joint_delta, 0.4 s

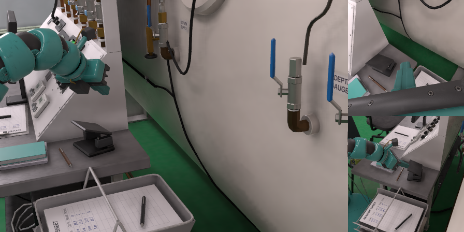R joints 2 2 5 33 42 -31 150, 610 -31 221, 55 54 -63, 74 -67 8, 0. Torso joints 830. Camera 420 -1136 542, 30 89 -34, 94 -33 -5

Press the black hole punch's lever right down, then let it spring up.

R351488468503349502568501
